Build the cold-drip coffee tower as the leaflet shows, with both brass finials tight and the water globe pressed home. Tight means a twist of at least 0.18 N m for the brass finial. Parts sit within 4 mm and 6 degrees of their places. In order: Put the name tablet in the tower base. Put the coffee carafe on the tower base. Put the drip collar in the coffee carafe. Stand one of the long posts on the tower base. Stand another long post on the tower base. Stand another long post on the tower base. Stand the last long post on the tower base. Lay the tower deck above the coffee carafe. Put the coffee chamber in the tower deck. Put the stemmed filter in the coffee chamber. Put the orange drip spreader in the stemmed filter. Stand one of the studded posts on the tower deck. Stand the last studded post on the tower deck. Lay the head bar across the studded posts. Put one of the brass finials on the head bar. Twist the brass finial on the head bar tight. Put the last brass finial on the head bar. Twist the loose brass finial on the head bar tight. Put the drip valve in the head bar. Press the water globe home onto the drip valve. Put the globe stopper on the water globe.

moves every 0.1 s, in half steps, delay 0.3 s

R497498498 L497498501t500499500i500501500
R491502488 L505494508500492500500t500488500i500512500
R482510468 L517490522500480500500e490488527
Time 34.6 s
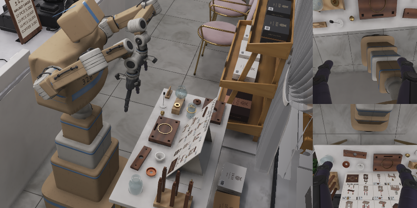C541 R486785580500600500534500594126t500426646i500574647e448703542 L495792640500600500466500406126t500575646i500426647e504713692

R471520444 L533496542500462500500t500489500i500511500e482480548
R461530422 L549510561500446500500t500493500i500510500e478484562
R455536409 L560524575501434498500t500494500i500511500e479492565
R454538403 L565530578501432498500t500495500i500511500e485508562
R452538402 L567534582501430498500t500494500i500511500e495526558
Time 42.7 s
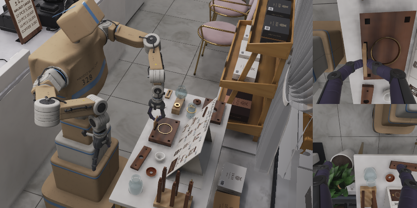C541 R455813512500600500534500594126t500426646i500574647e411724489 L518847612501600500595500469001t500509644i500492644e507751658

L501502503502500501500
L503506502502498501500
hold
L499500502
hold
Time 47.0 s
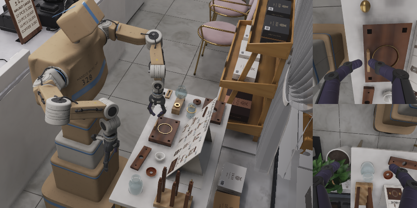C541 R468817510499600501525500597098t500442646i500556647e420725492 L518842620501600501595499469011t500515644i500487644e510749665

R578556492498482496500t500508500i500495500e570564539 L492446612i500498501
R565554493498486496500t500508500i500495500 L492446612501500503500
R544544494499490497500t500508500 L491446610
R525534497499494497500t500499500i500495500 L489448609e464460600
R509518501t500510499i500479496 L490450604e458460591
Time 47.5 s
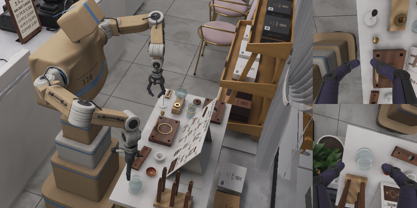C541 R491833508499600501508499600072t500453646i500542647e442738503 L517826650501600500595499469021t500519646i500482647e510734698

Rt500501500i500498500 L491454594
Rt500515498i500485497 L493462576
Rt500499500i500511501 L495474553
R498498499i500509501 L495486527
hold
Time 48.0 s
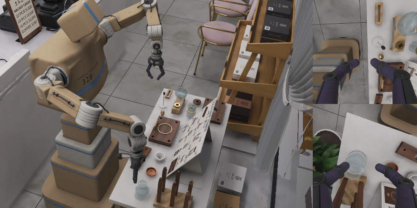C541 R494837507500600500505500600053t500461646i500530646e445741506 L515815674501600500595499469022t500519646i500481647e500727722

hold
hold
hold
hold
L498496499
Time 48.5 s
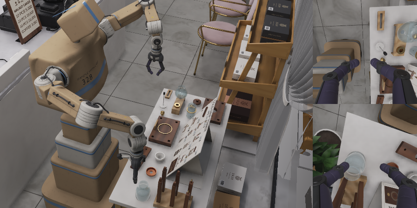C541 R494837507500600500505500600063t500460646i500539647e445742506 L514813678500600501595500469022t500519646i500481647e498727725

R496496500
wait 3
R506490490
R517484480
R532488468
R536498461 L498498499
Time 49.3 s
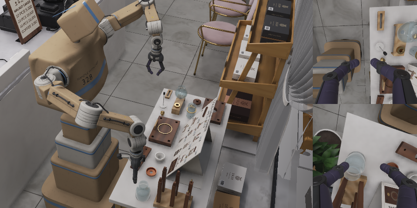C541 R494837507500600500505500600063t500460646i500539647e445741505 L515813677500600501595500469022t500519646i500481647e498727725

R532506468
R520510479
R508506491
L496496500
hold
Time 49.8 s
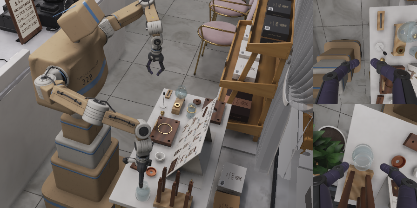C541 R502836500500600501505499600063t500460646i500539647e452745513 L515813677500600501595500469022t500519646i500481647e498727725

R496498500
R496502500
R494518501
R494534501497500501500t500505500i500496500
R494536501t500509499i500487498
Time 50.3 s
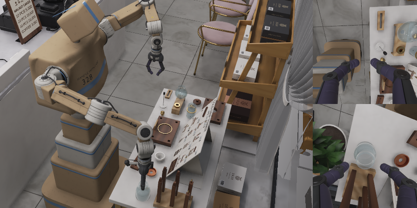C541 R503837498500600500505500600063t500460646i500539647e453747515 L515813677500600501595500469022t500519646i500481647e498727725

R496528502t500504500i500496500
R494514501t500511498i500484497
Rt500498501i500504501
hold
Rt500504500i500494499
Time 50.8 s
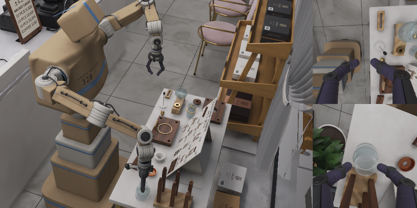C541 R503845498500600499505501600049t500466645i500531646e454752517 L515813677500600501595500469022t500519646i500481647e498727725

Rt500520495i500471491
Rt500532489i500455481
Rt500504499i500495499
Rt500517495i500478493
Rt500529489i500462482
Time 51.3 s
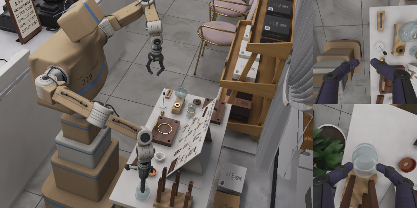C541 R503845498500600499505501600040t500471646i500528646e454753517 L515813677500600501595500469022t500519646i500481647e498727725

Rt500533486i500455477
Rt500533486i500454476
hold
hold
hold
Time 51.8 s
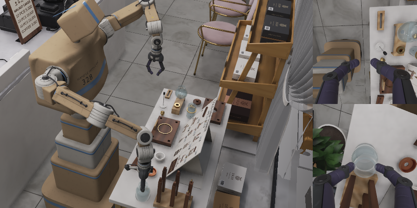C541 R503846498500600499505501600038t500472645i500527646e454753517 L515813677500600501595500469022t500519646i500481647e498727725

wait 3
R491480511e499496497
R488464523500498500500e492482486
R479460553500496500500
R471466581500492500500
R468472598500492500500
R466478604501492503500e498480499
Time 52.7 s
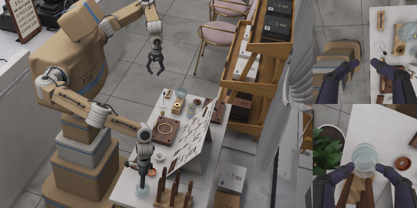C541 R502842501500600499504501600038t500473645i500527646e453751515 L515813677500600501595500469022t500519646i500481647e498727725

R466484608501492503500e508486510
R467488607502490501500e512490515
R469490608502490501500e519494523
R467490607502492501500e523492535
R466488608502492501500e526490537
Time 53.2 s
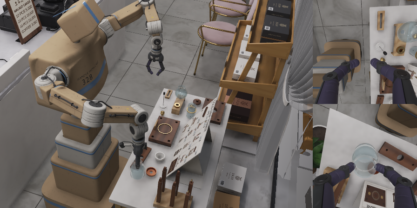C541 R495836527500600498497502600038t500473645i500527646e449744510 L515813677500600501595500469022t500519646i500481647e498727725

R467484607502492501500e529480548
R465490606502492501500e531484557
R468492605502490501500e531492564
R469498599502492501500
R471504588502492501500
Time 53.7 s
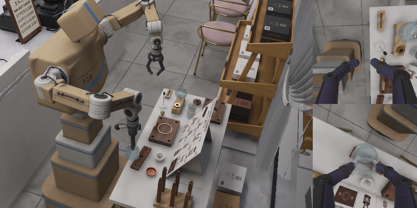C541 R487834555500600498489502599038t500473645i500527646e455741518 L515813677500600501595500469022t500519646i500481647e498727725

R480508563
R485514540502496501500
R491510518
hold
hold
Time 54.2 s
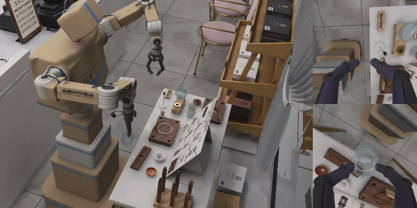C541 R481836577500600499483501599038t500473645i500527646e462742534 L515813677500600501595500469022t500519646i500481647e498726724

hold
R498496499
R498494499
R498486499e499504497 L497486498e505514503
R498470499e498506492 L498470499e509518508
R497454498e498500492 L497454501e506494506
R497444498e496490495 L497446501500500500500e502466501
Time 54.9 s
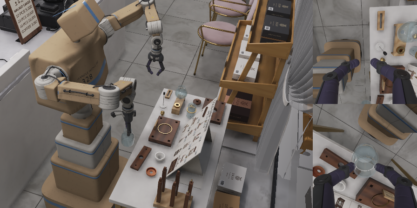C541 R480836578500600499482501598038t500473645i500527646e462743535 L515813677500600501595500469022t500519646i500481647e498726725

R497448498e497486498 L496446500e501456498
R496456500e497484501 L497456498e502458497
R496472500e498486503 L497472498e503468495
hold
hold
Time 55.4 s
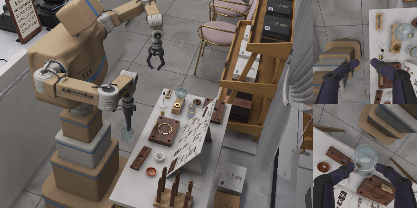C541 R481826578500600499482501598038t500473645i500527646e461741533 L515802678500600500595500470022t500519646i500481647e499723726

hold
hold
hold
B502502500
B507508501
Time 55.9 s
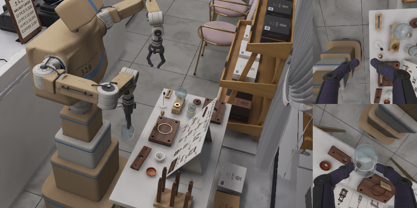C541 R480823578500600499482501598038t500473645i500527646e461740533 L515799677500600500595500469022t500519646i500481647e499719726

B515516502
B523525503
B531534505
B536541506
B539543506
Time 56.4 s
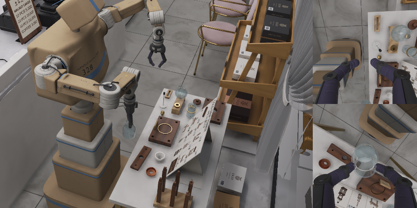C541 R484822580500600499482501598038t500473645i500527646e465740535 L518799679500600500595500470022t500519646i500481647e503719728

B541544506
B541545506
B538542505
B534538505
B527529504
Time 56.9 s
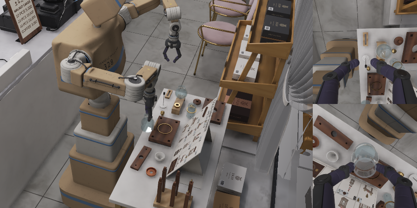C541 R509823594500600499480501598038t500473645i500527646e491740549 L542799695500600500596500472022t500519646i500481647e525719743

B519521503
B510511501
hold
hold
hold
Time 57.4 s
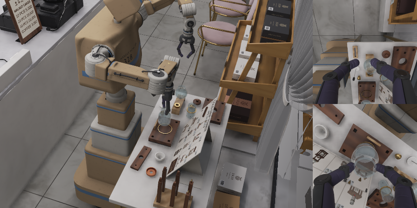C541 R531823607500600499479501598038t500473645i500527646e512740560 L561800708500600500596500473022t500519646i500481647e543718755

hold
hold
hold
hold
R497498498
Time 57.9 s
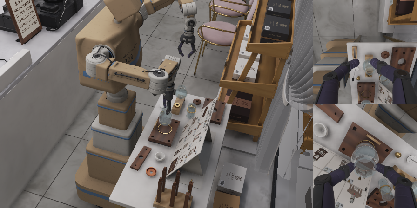C541 R531823607500600499479501598038t500473645i500527646e514740562 L562799708500600500596500473022t500519646i500481647e544719756

R498512499e501498503
R498526499e501500506
R498538499e502502508
R498544499e503504511
R498538499e500510507
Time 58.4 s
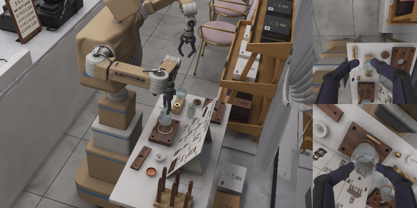C541 R531825607500600499479501598038t500473645i500527646e514740562 L562799708500600500596500473022t500519646i500481647e544719756

R498526499e500506504
R497512498e501504503
R497502498e500498500
hold
hold
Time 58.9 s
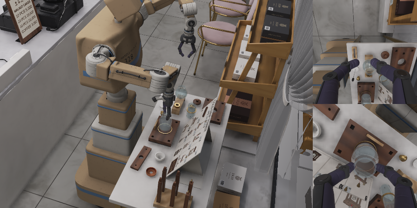C541 R532834607499600499479501598038t500473645i500527646e514741564 L562799708500600500596500473022t500519646i500481647e544718756

hold
hold
R499498497
hold
hold
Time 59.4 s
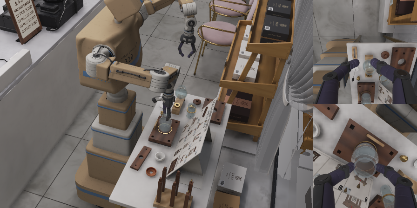C541 R532835607500600499479501598038t500473645i500527646e514741564 L562799708500600500596500473022t500519646i500481647e544719756

R498496499
hold
hold
R498500499501500498500
R497504501
R496506500501500498500
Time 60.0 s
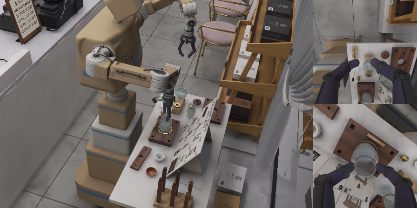C541 R532835607500600499479501598038t500473645i500527646e514741564 L562799708500600500596500473022t500519646i500481647e544719756

R497504501
R497504501
R497504501
R497502498
R497500498
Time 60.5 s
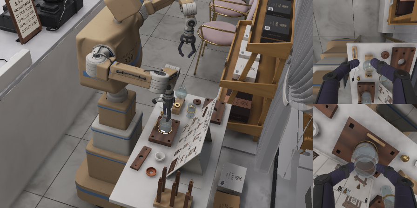C541 R532837607501600500479500598038t500473645i500527646e514742564 L562799708500600500596500473022t500519646i500481647e544719756

R497500498
R497502498
R498502499
hold
hold
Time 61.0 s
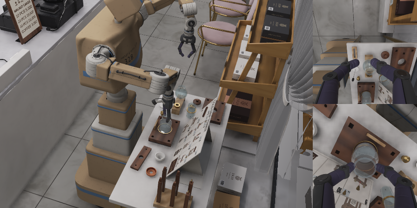C541 R532838607501600500479500598038t500473645i500527646e514743564 L562799708500600500596500473022t500519646i500481647e544719756

R498496499
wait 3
R497498498t500529488i500458479
Rt500514496i500479493
Rt500499500i500500501
Rt500497500i500502500
Rt500496500i500504500
Rt500495500i500505500
Rt500495500i500505500
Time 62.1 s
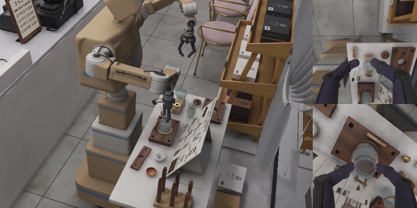C541 R532838607501600500479500598040t500472645i500528646e514743564 L562799708500600500596500473022t500519646i500481647e544719756

hold
Rt500497500i500503500
R497484501t500496501i500504501
R498464499t500497501
R498446485500498500500t500493500i500508500e500452486
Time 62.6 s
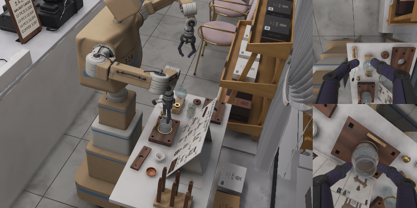C541 R532838607501600500479500598052t500465645i500534646e514743564 L562799708500600500596500473022t500519646i500481647e544719756

R492438467500494500500t500494500e495438471
R487456440500490500500e485454448
R483488414500488500500e474480428
R481520401501486503500
R483536402501486503500
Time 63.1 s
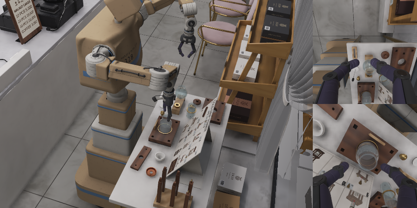C541 R532829605501600500477500597067t500458646i500541647e513735561 L562799708500600500596500473022t500519646i500481647e544719756

R482544407500486500500
R482550411500486500500
R484554412500486500500
R484558415500488500500
R486562423498488499500
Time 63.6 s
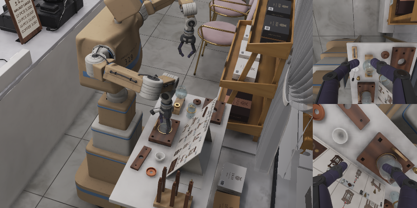C541 R528833582500600500466500594071t500456646i500543646e505735542 L562799708500600500596500473022t500519646i500481647e544719756

R488564436498490499500
R490556459
R493544477501498498500
R496526491
hold
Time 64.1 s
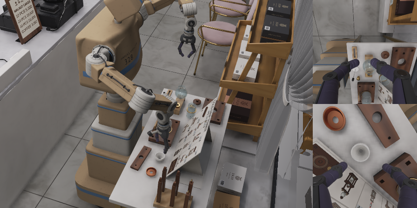C541 R525849561500600500455500589071t500456646i500543646e497744532 L562799708500600500596500473022t500519646i500481647e544719756

hold
hold
R499516502
R498534503498498499500t500504500i500496500
R496534502t500509499i500487499
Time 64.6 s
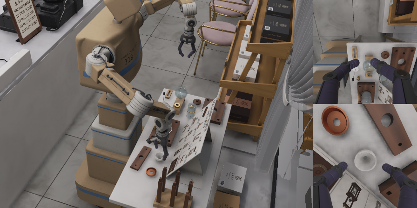C541 R525856558500600501455500589071t500456646i500543646e495748532 L562799708500600500596500473022t500519646i500481647e544719756

R497522501t500504500i500496500
R497512501t500511499i500483498
Rt500498501i500503501
R498498499t500497500
Rt500505499i500493499
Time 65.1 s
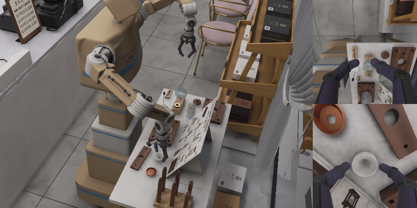C541 R525862559500600500454500589057t500463646i500536646e496753534 L562799708500600500596500473022t500519646i500481647e544719756

Rt500521495i500471492
Rt500533489i500454481
Rt500505500i500492499
Rt500518496i500474492
Rt500530490i500458482
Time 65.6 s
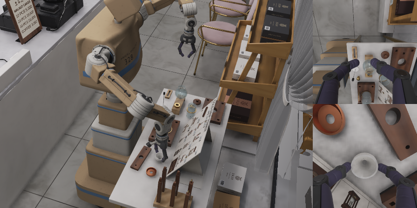C541 R525863559500600500454500589047t500467645i500531646e496753534 L562799708500600500596500473022t500519646i500481647e544719756

Rt500534487i500454477
Rt500535486i500453476
hold
Rt500534487
hold
R497494501
R499474502
R500450507
R502424523
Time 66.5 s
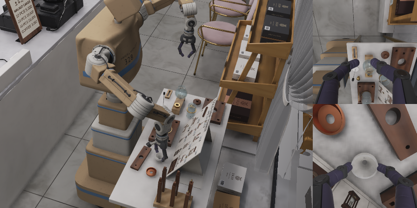C541 R525863559500600500454500589045t500468645i500530646e496753534 L562799708500600500596500473022t500519646i500481647e544719756

R505408545
R508410566
R512416583e540454541
R512426595e549458558
R513434600e549464568
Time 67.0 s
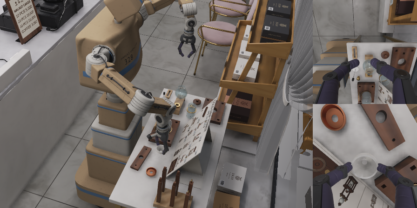C541 R525850563501600500454501589045t500468645i500530646e497745532 L562799708500600500596500473022t500519646i500481647e544719756

R513442604e547470576
R513448604
R512462602
R512478595
R507502568
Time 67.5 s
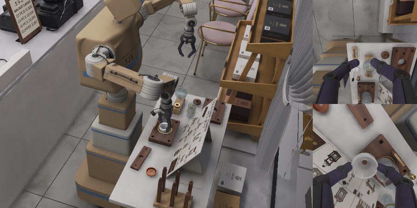C541 R529831587501600500454501589045t500468645i500530646e508735547 L562799708500600500596500473022t500519646i500481647e544719756

R502520534
R500518512
hold
hold
hold
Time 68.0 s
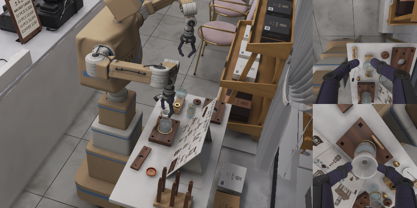C541 R532829608500600499454501589045t500468645i500530646e514735564 L562799708500600500596500473022t500519646i500481647e544719756

hold
R498502499
R499508497
R498508496499500502500
R497504498
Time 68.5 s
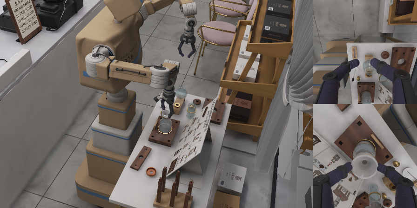C541 R532830608500600500454500589045t500468645i500530646e514736564 L562799708500600500596500473022t500519646i500481647e544719756

R498504499500500500500
R498504499
R497506498
R496506500
R496506500
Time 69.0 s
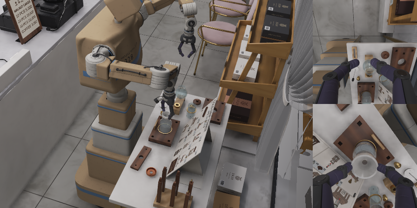C541 R532832608500600499454500589045t500468645i500530646e514737565 L562799708500600500596500473022t500519646i500481647e544719756

R497506501
R498506499
R498504499
R497502498
hold
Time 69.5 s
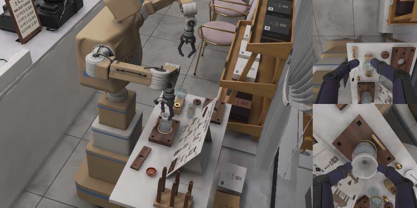C541 R532834608500600499454500589045t500468645i500530646e514739565 L562799708500600500596500473022t500519646i500481647e544719756

hold
R498498499
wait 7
Rt500528490i500460483
Rt500511497i500484496
Rt500499500i500501500
Rt500497500i500503500
Rt500496500i500504500
Rt500494500i500507500
hold
Rt500498501
R497494498t500496500i500505500
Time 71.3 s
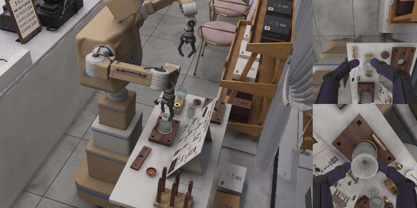C541 R532835608500600499454500589053t500464645i500534646e514739565 L562799708500600500596500473022t500519646i500481647e544719756

R497476498t500497500
R496454495t500497500
R495440471501494498500e494448468
R493434439502486497500e480430438
R492442410503480495500e466440415
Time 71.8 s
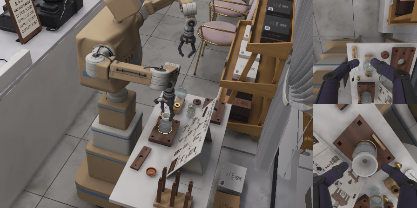C541 R533832608500600500454500589067t500458646i500541646e514738565 L562799708500600500596500473022t500519646i500481647e544719756

R492458396503478495500t500505500i500495500e452460402
R491468386504478493500t500512500i500488500e439472397
R489476385506476494500t500512500i500488500e431482403
R491478382506476494500t500512500i500488500e423486408
R491482386505476496500t500503500i500495500e424490422
